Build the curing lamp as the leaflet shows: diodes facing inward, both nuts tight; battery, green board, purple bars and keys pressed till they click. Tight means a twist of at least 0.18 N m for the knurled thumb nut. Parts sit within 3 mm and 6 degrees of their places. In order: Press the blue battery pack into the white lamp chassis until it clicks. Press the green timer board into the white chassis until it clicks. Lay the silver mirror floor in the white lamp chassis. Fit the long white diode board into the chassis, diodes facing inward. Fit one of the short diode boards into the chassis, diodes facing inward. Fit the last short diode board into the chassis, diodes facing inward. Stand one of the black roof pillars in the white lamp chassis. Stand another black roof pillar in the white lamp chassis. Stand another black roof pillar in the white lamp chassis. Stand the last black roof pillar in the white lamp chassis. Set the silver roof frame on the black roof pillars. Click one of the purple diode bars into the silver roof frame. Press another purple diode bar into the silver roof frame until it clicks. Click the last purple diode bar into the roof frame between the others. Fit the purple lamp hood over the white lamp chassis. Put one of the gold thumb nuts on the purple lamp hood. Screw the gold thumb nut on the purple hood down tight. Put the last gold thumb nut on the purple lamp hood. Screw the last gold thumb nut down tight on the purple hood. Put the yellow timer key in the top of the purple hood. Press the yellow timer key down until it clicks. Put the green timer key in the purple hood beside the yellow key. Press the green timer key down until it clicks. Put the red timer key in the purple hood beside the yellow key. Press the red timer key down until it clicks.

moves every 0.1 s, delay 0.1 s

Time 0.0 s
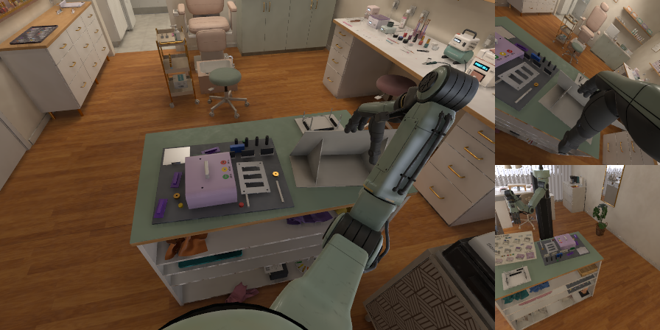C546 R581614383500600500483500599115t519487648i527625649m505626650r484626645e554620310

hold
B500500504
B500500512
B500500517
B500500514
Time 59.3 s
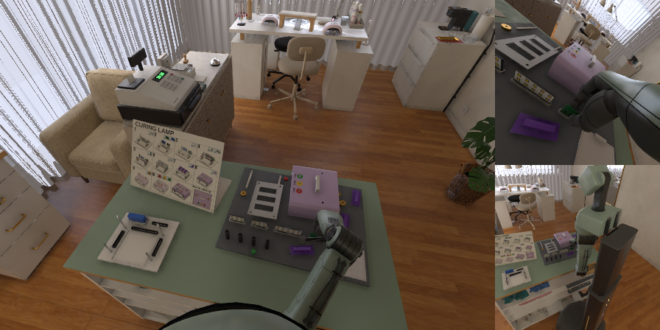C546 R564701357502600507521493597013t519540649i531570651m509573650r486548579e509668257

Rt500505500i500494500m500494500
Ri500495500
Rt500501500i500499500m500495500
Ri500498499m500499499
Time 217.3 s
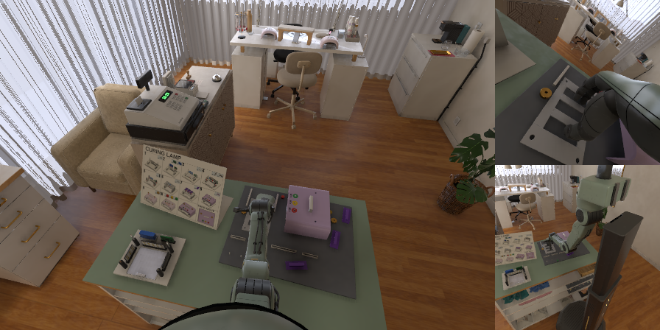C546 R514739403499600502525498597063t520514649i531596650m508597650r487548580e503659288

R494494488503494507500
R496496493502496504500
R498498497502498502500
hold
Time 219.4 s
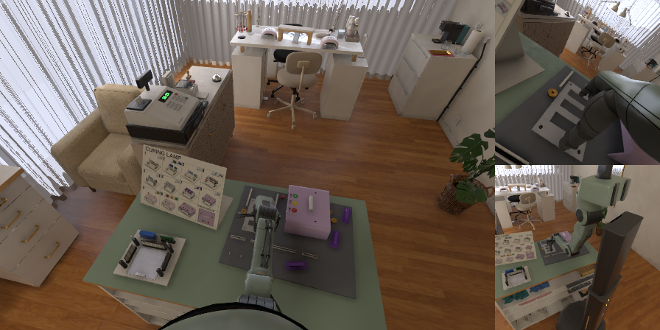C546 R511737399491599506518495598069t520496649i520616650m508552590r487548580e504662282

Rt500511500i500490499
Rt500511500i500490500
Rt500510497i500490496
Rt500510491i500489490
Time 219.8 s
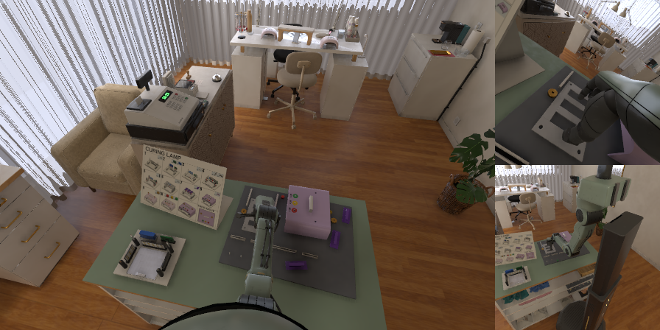C546 R511737399491599506518495598049t520510648i520602649m508552590r487548580e504662282

Rt501511484i501490485
Rt502509485i503491485
Rt502506488i503491490
Rt501506494i502490495
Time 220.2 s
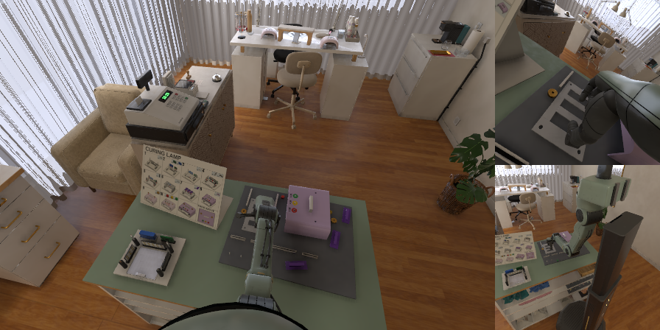C546 R511737399491599506518495598030t522522631i522589632m508552590r487548580e504662282

Rt501508497i501490499
Rt500510499i500495500
Ri500495500
Rt500502500
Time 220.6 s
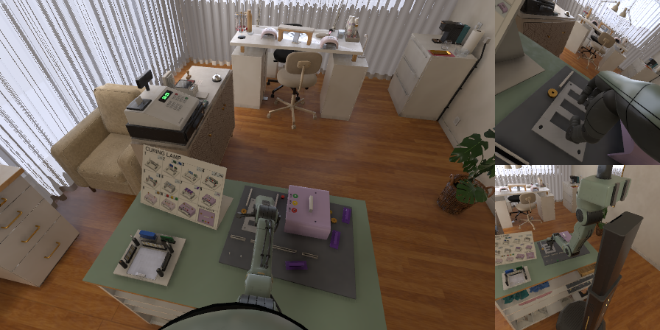C546 R511737399491599506518495598016t522532629i523580630m508552590r487548580e504662282

Rt500500501
Rt500501500
Rt500503500
Rt500501499i500498500m500500499
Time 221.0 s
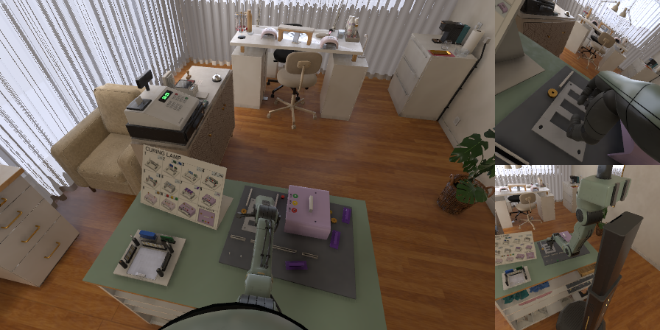C546 R511737399491599506518495598013t522533629i523578630m508552590r487548580e504662282

Rt500504498i501494498m500500497r500501497
Rt500501500i500499500m500501500r500501500
R500501500t500503499i500498499m500500499r500500499
Rt500500501i499503501m500500502r500499502
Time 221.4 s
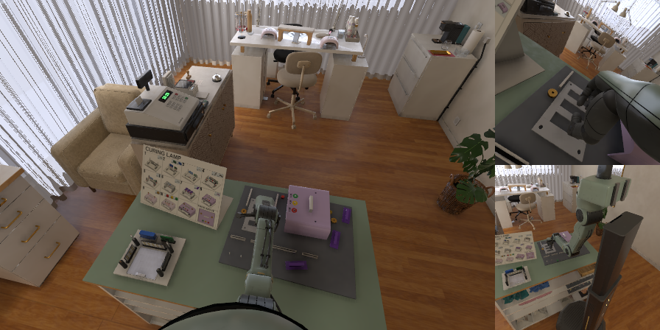C546 R511737399491599506518495598009t522536628i524575630m508553588r487549579e504662282

R500501500
Rr500500501
R500501500
R500501500
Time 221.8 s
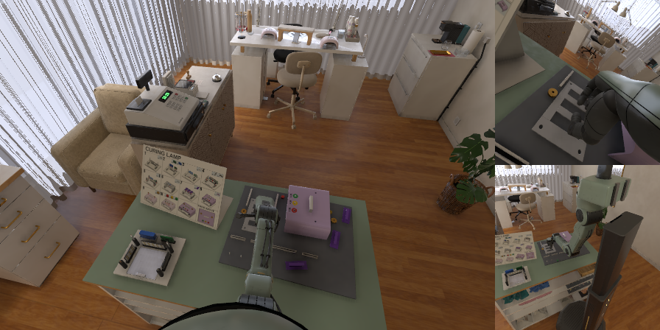C546 R511737399491599506518495598010t522536629i523577630m508552590r487548580e504662282

R500502500
hold
R499502500
R499502500
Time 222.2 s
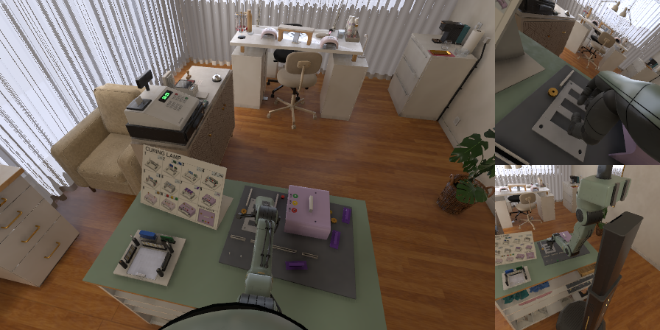C546 R511738399491599506518495598010t522536629i523577630m508552590r487548580e504662282

R500502500
R500502500
R500502500
R500502500
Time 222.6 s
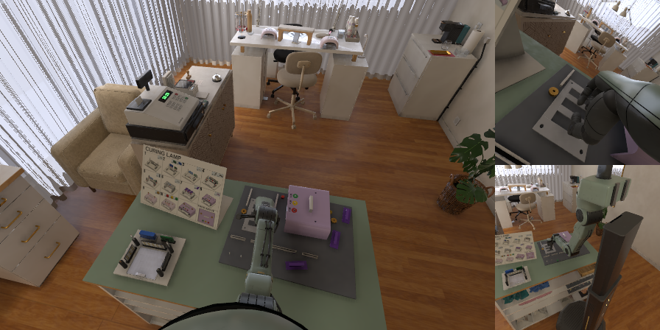C546 R511739399491599506518495598010t522536629i523577630m508552590r487548580e504662283

R500502500
R500502499
R500502499
R500502500
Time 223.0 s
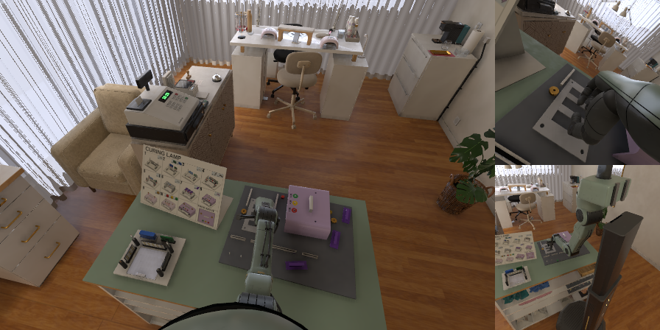C546 R511740399491599506518495598010t522536629i523577630m508552590r487548580e504661283

R500502500
hold
R500501500
R500501500
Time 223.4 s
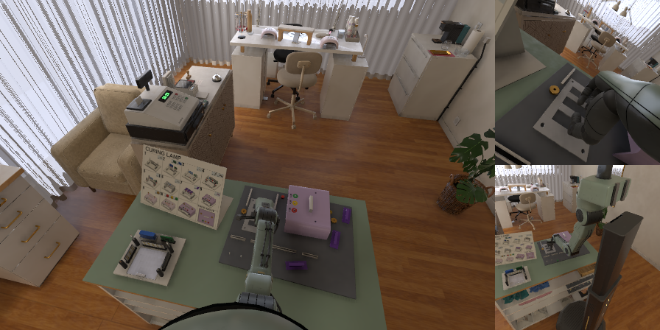C546 R511741399491599506518495598010t522536629i523577630m508552590r487548580e504661283

R500501500
hold
hold
R500501500
hold
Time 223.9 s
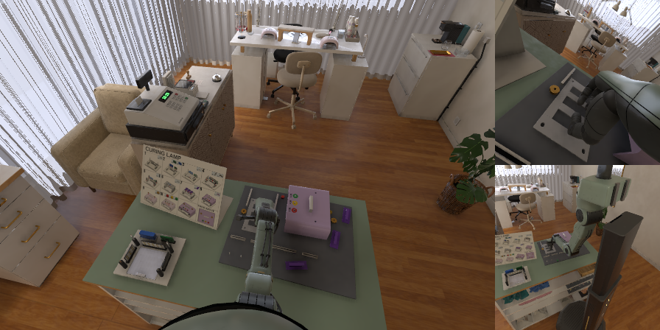C546 R511741399491599506518495598010t522536629i523577630m508552590r487548580e504661283

hold
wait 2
R500505500
R500510500
R500512500499500500500
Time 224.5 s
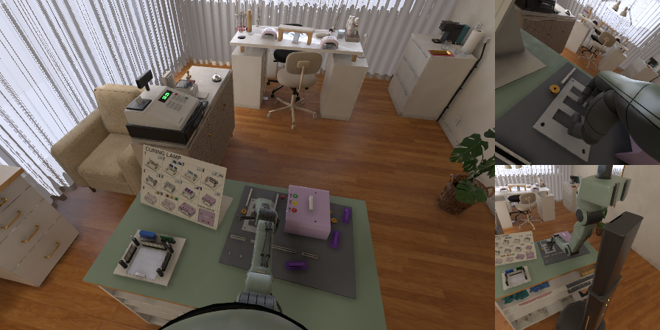C546 R511743399491599506517495598010t522536629i523577630m508552590r487548580e504661284

R500511501
R500508500
R500505500
hold
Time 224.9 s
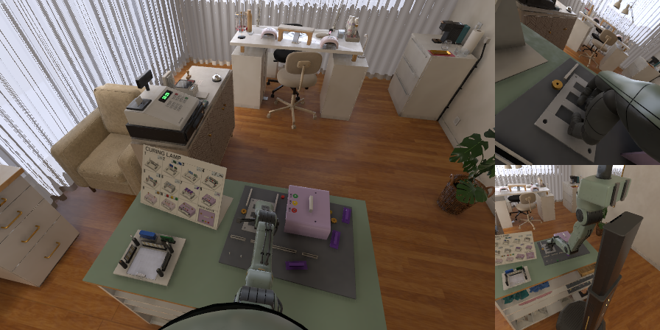C546 R511747399491599506517496598010t522536629i523577630m508552590r487548580e504660286

R500502499
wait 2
Rt500503500i501497500
Rt500505500i501495500
hold
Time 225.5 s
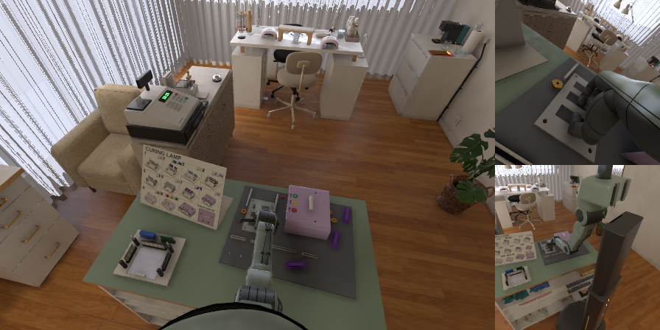C546 R511747399491599505518496598008t522537628i524576630m508552590r487548580e504660287

Rt500500501i500495500
Rt500497500i499500500
Rt500500499i500498499m500500499r500500499
Rt500502498i500498498m500500496r500500497
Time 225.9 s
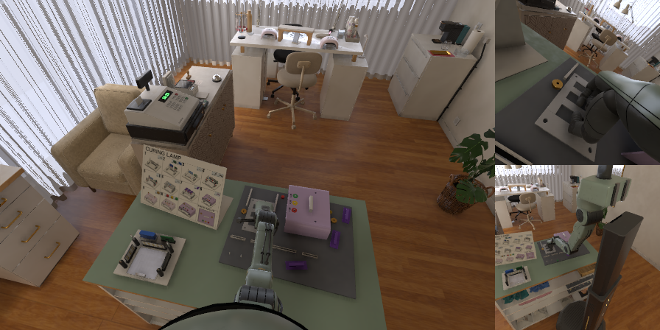C546 R511747399491599506518496598005t522538628i524572631m508552590r487548580e504660287

Rt500503499i500497498r500500496
Ri500496499m500500496
Rm500500496r500500497
Rt500504499i501495499m500500496r500500497
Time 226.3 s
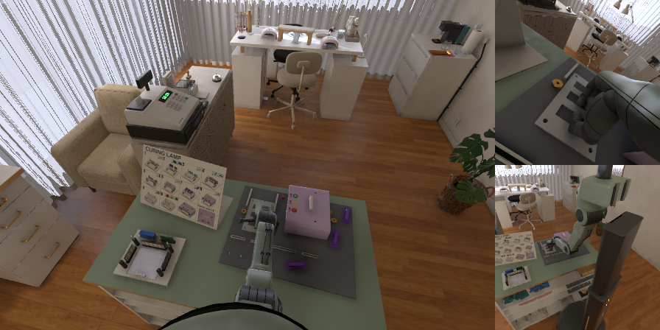C546 R511747399491599506518496598005t522538628i524572630m508553585r487549576e504660287

Ri501495498m500500496r500500497
Rt500506498i501494498m500500496r500500497
Rr500501497
R500500499t500507497i501493497m500501497r500501497
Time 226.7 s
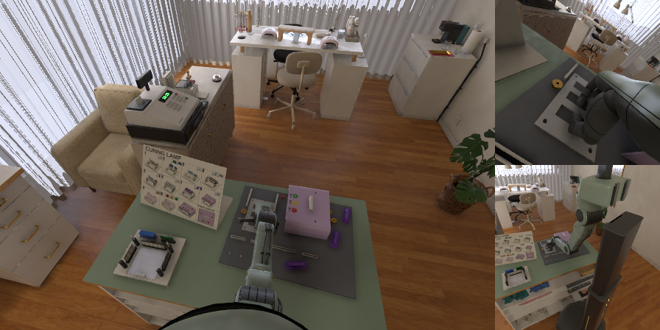C546 R511747399491599506518496598005t522538628i524571630m508553580r487549572e504660287

R500498499
R500495500m500501497r500501497
R500491501
R500488500
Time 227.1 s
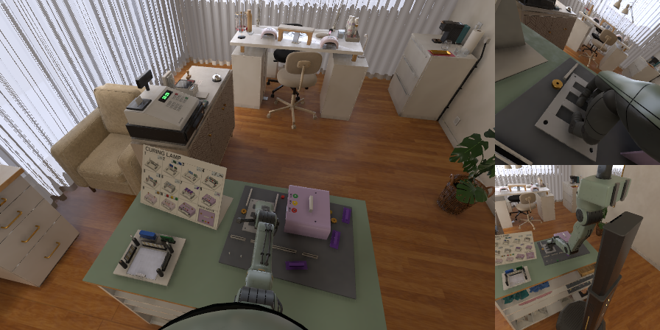C546 R511746399491599505518496598005t522538628i524571631m508554577r487550569e504660285

R500487500r500502499
R500490500
hold
hold
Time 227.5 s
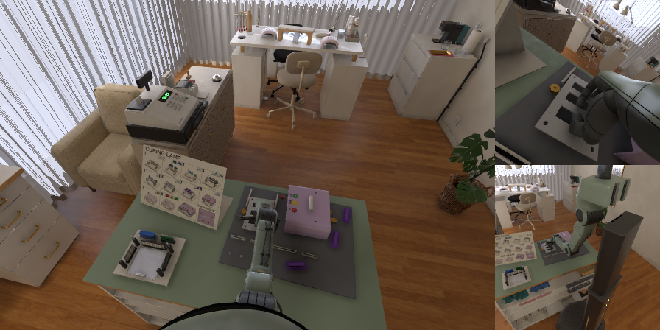C546 R511742399491599506518496598005t522538628i524571631m508554576r487552567e504661284

R500499501
hold
hold
hold
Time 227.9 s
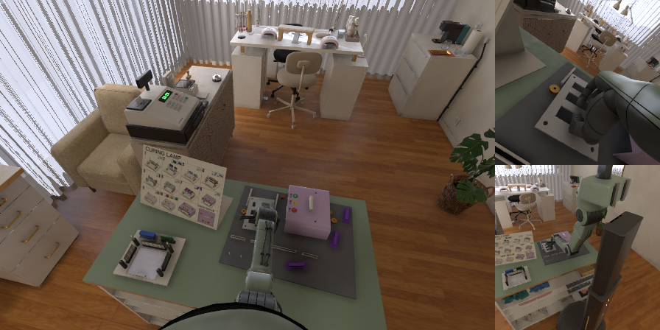C546 R511742399491599505518496598005t522538628i524571631m508554576r487552567e504661284

R500495500
R500489500
R499483499
R499478499
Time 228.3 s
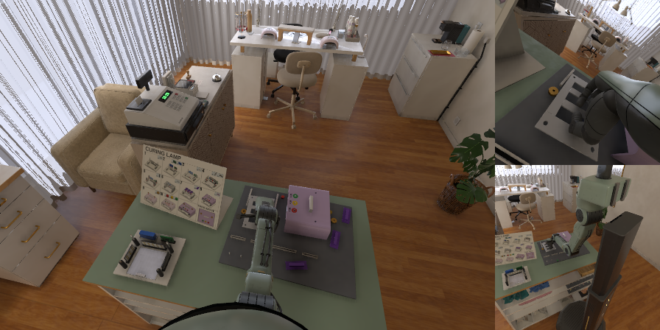C546 R511737399491599506518496598005t522538628i524571631m508554576r487552567e504662282

R499471499
R499464500500499500500
R498457500
R497452499500498500500t502507498
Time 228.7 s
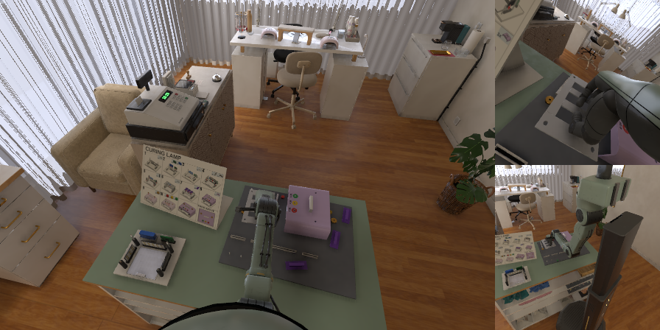C546 R511722399491599506517496598005t522538628i524571631m508554576r487552567e503663280

R495448497500497500500
R493445496500497500500
R490444496499496500500
R488446496499495501500
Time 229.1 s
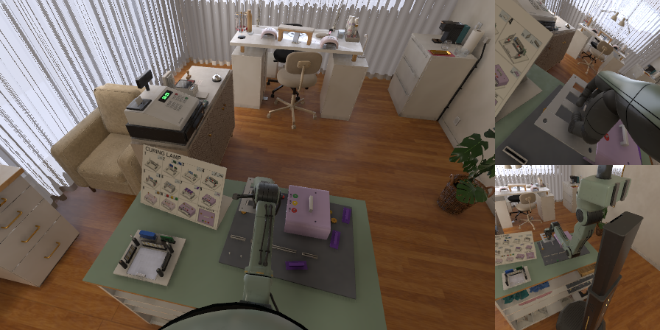C546 R508698397491599506512495599005t523539629i524571631m508554576r487552567e503663280

R486450495499494501500
R484455493499493500500
R482463493500492500500
R480473492500491501500
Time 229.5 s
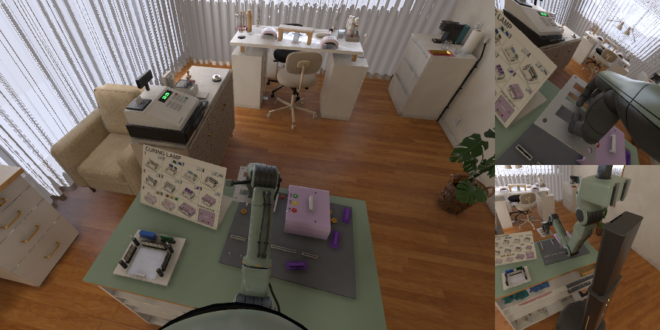C546 R501679394490599505502495600005t523539629i524571631m508554576r487552567e502661284

R476485490499489501500
R472493488499488501500
R467497486500486501500
R463499484500484501500
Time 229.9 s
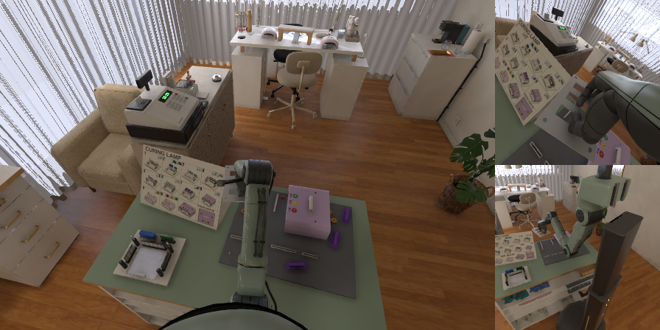C546 R488675389489599503484495599005t523539629i524571631m508554576r487552567e500662283

R460501482500483501500
R458502481500482501500
R457504481500481501500
R457506482500481501500
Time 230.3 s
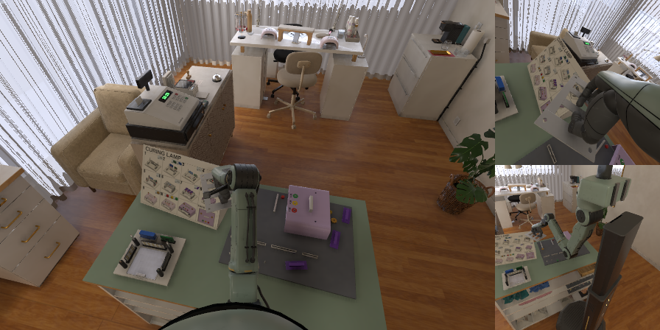C546 R470676381488599500458495591005t523539629i524571631m508554576r487552567e497663280

R457507482499482501500
R457508481499482501500
R457509481500482502500
R457510482500482502500
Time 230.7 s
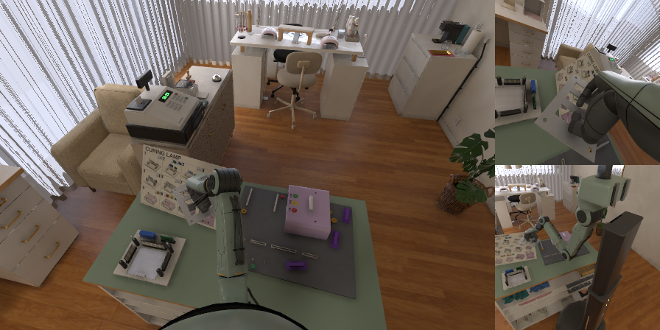C546 R451680372488599496435495576005t523539629i524571631m508554576r487552567e493663278

R457512482499482501500
R458515482499482501500
R458517482500483502500
R459518483500483502500
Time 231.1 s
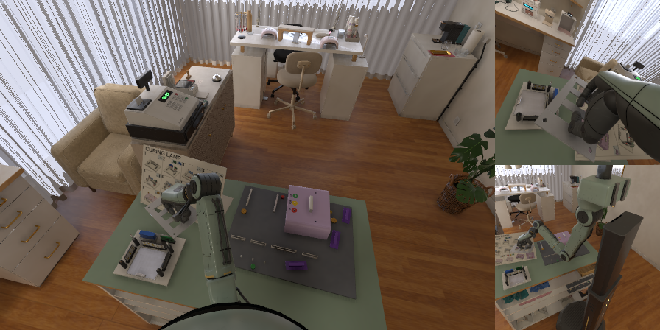C546 R432686364488599492417495555005t523539629i524571631m508554576r487552567e488663278

R460521483500483501500
R461524484500484501500
R464527484500485501500
R468529486500487501500
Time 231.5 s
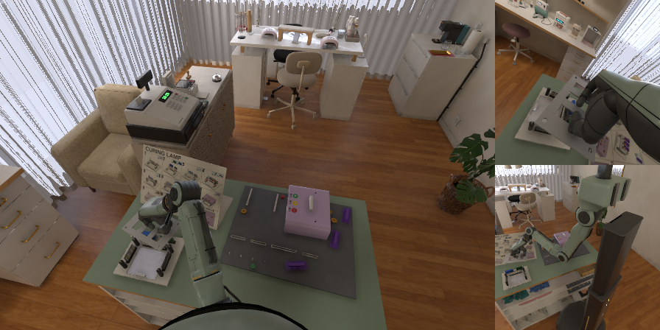C546 R415697356490599489406494533005t523539629i524571631m508554576r487552567e483662280

R473530489500489501500
R479530491500491501500
R485529494500494501500
R490527496500496501500
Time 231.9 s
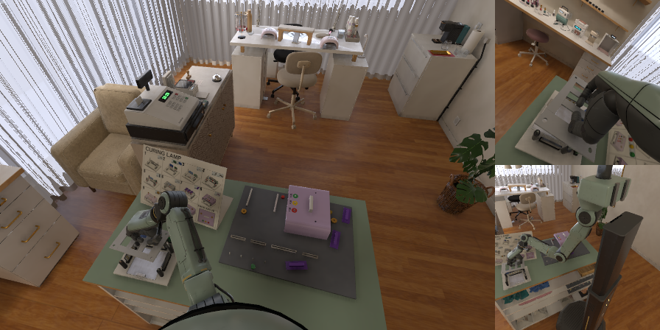C546 R405710352492599487402494519005t523539629i524571631m508554576r487552567e479660281

R495523498500498501500t500507496
R498519499
R499514499
R500510499
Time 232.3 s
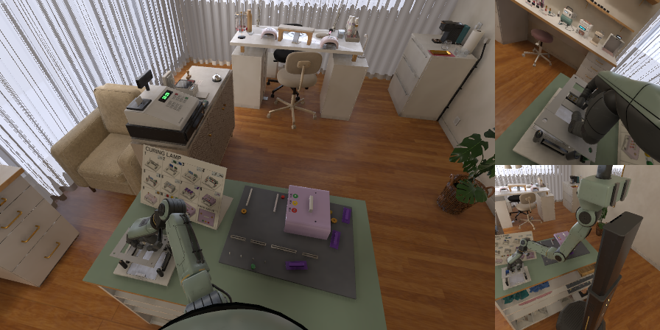C546 R404719351492599487402494517005t523539629i524571631m508554576r487552567e478660282

hold
hold
hold
hold
R501502501501498501500
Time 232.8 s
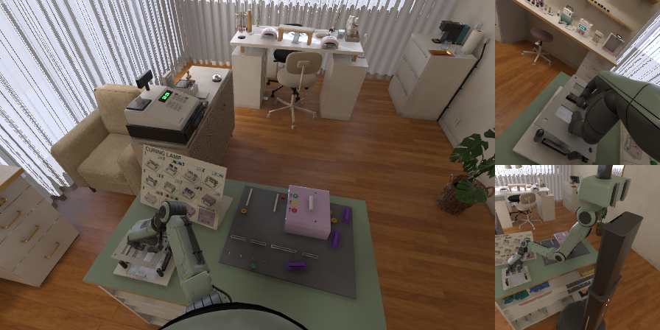C546 R404721351491599487402494517005t523539629i524571631m508554576r487552567e478660282

R501504501501496501500
R501504500501496500500
R501503500501497500500
R501502500
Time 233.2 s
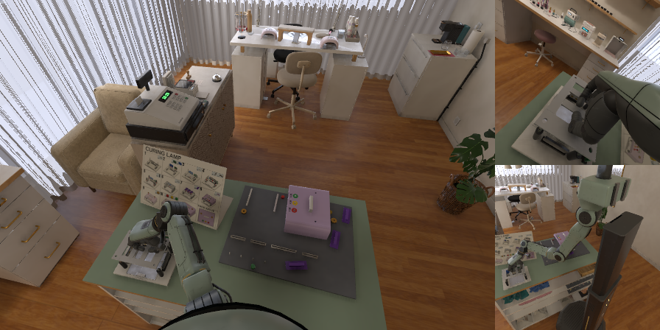C546 R404722351491599488401493512005t523539629i524571631m508554576r487552567e478659283

hold
R500499500
hold
hold
hold
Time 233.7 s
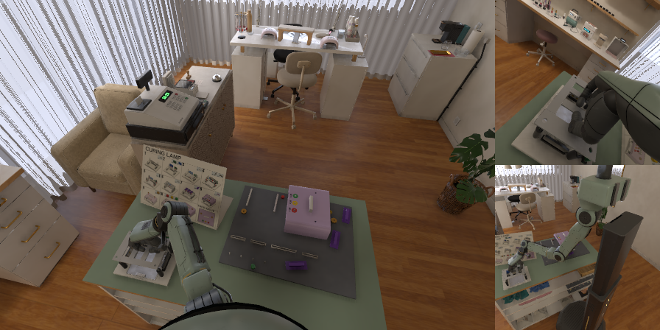C546 R404723351491599488401493512005t523539629i524571631m508554576r487552567e478659283

hold
R500500500
R500501500
R500501500
R500502500
R500503500
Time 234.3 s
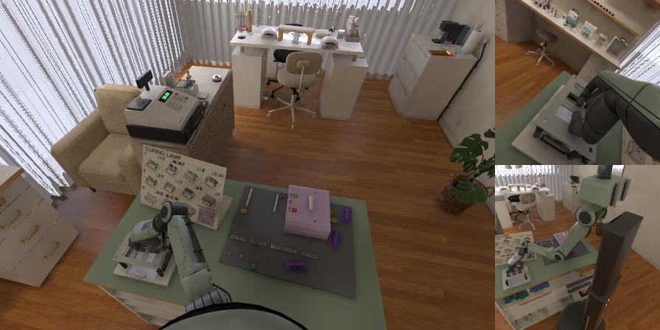C546 R404723351491599488401493512005t523539629i524571631m508554576r487552567e478659283

hold
hold
hold
R500502499
R501505499
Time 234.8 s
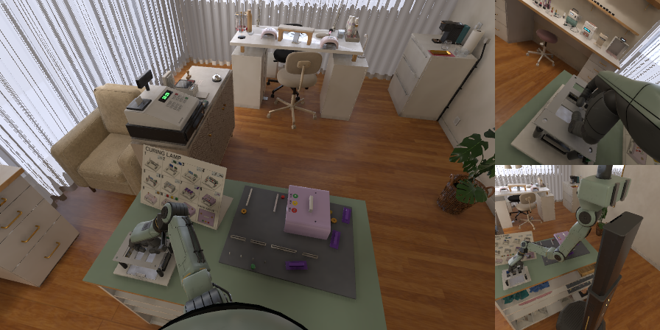C546 R404724351491599488401493512005t523539629i524571631m508554576r487552567e478659283

R501508500
R500509500
R500508500
R500508500
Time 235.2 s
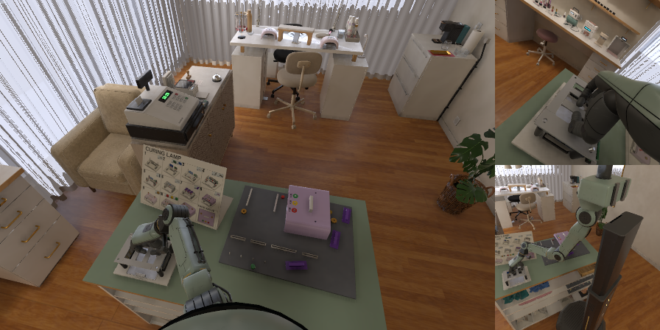C546 R404728351491599488401493512005t523539629i524571631m508554576r487552567e478659284

R500507500
R500506500
R500505500
R500505500
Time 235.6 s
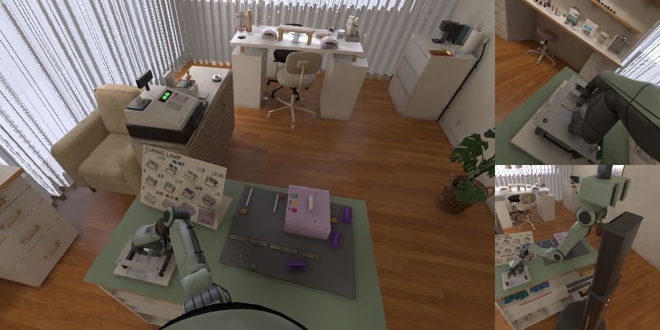C546 R404731351491599488401493512005t523539629i524571631m508554576r487552567e477659285

R501504500
R501502500
hold
hold
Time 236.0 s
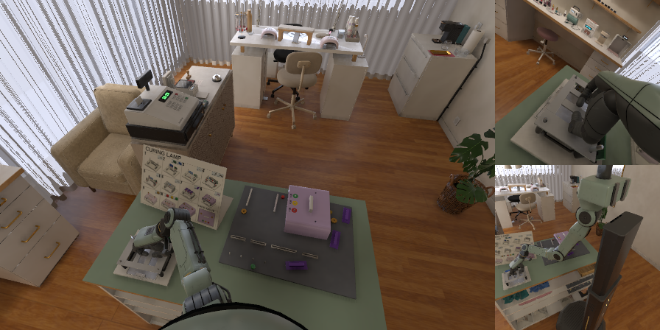C546 R404733351491599488401493512005t523539629i524571631m508554576r487552567e477658285

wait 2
Rt500504498i501496498
Rt500501500i500499500
Rt500499500i500501500
hold
Rt500498500i500502500
Rt500498500i500502500
Rt500496500i499504500
Rt500496500
Rt500496500
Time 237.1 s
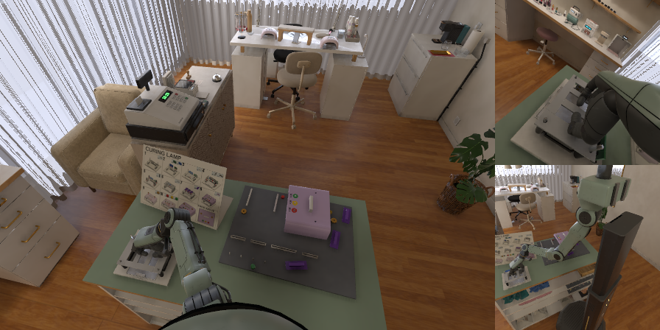C546 R404733351491599488401493512011t523535628i523576631m508554576r487552567e477658285

R500501500t500497501
Rt500497501
hold
R500500499
hold
R501497500
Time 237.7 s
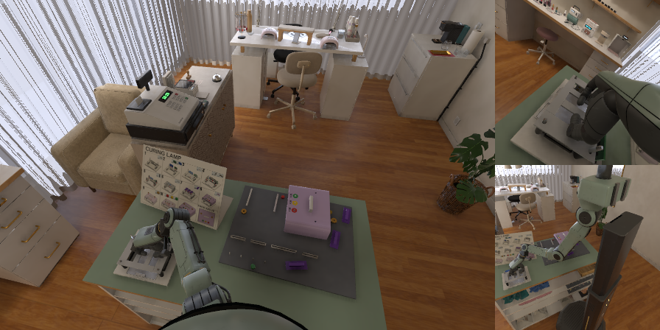C546 R404733351492599488401493512014t523533629i523576631m508554576r487552567e477659285

R501492500
R500486500t500501500i500501500m500499504r500498503
R500480500t500503500m500500507r500497507
R500479500m500500507r500497508
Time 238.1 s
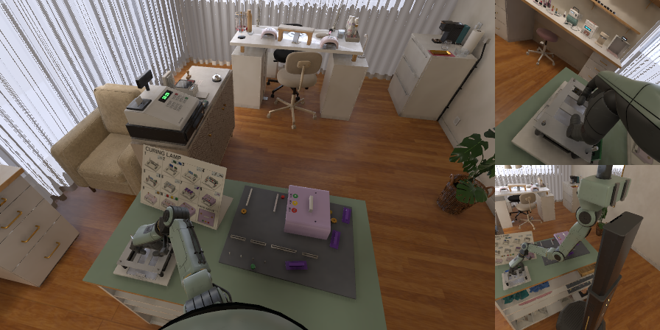C546 R404727351491599488401493512013t523533629i523577631m508553579r487550570e478659283

R500485500t500503500m500500507r500498508
R500492500499500500500m500499506r500499506
Rm500499506
hold
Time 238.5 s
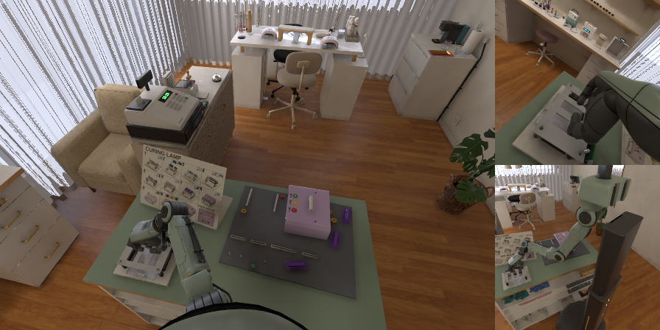C546 R404722351491599488401493512010t523536629i523577631m508552588r487548579e478660283

Ri500500499
R500499500
Rt500499501i500501502m500500501
Rt500492509i499511512m499501511
Rt500477519i501528520m498517541
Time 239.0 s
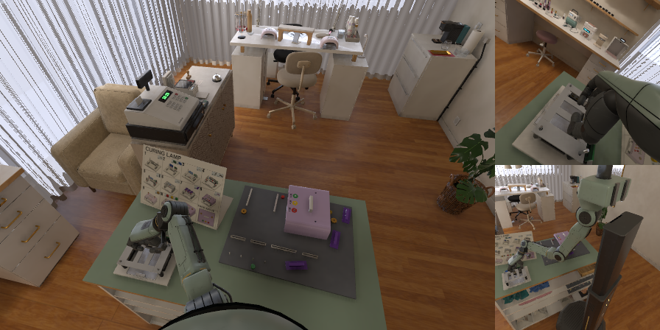C546 R404722351491599488401493512011t523536630i523578632m508552590r487548579e478660283

Rt499460518i505541516m499544556
Rt499465511i505533507m501569546
Rt497473501i506515500m502551521
Ri504507498m502534503
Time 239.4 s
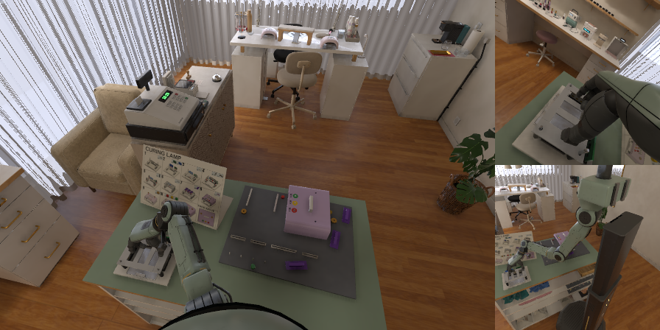C546 R404722351491599488401493512098t522496650i527620650m507605650r487548579e478659283

hold
hold
hold
hold
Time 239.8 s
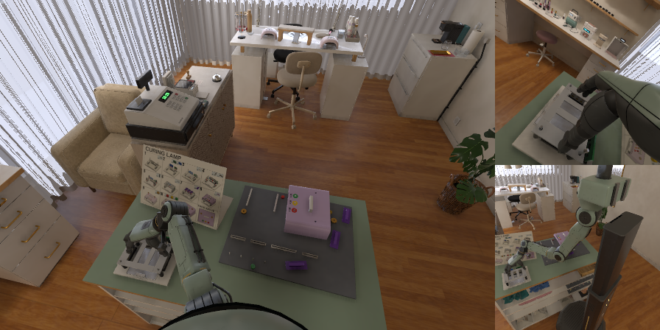C546 R404722351491599488401493512115t520487648i531626649m508625650r487548579e478659283

Rt499504501i500498501m500499500
R502495500500501500500t499507501i500493501m500496500
R506490500500502500500t500510501i500490501m500492500
R515487499501504500500t500511500i500489500m500490500
R524487498501506500500t500511500i500490500m500489500
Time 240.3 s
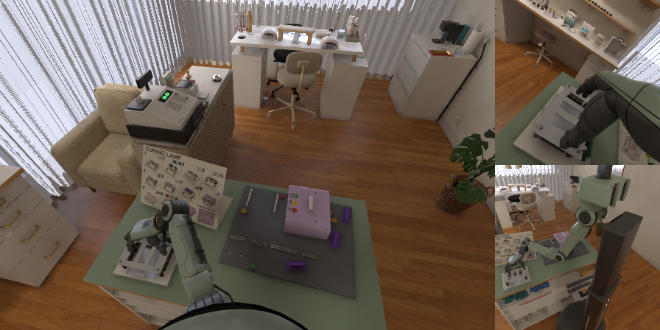C546 R408719351491599489401492515100t520498649i530615650m508618650r487548579e481661280

R533487498501509500500t500510500i500490500m500489500
R541488498500512499500t500510500i500489500m500489500
R548490498500514499500t500511500i500489500m500489500
R552492498501515499500t500511500i500489500m500489500
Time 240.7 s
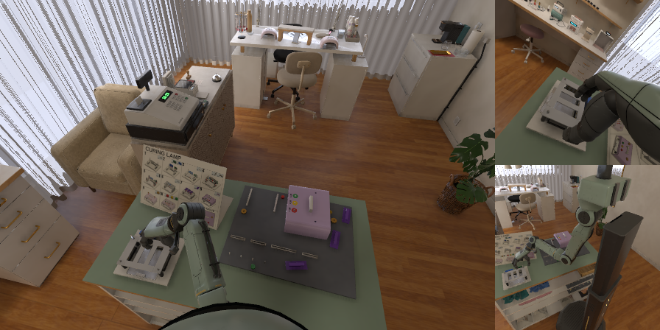C546 R425713350489599492406492532073t520511649i530602650m508604650r487548579e489666269

R554495497501515499500t500510500i500489500m500489500
R554497497501515498500t500509500i500489500m500489500
R555498498500515498500t500508500i500495500m500489500
R554499498500515498500t500507500i500495500m500495500
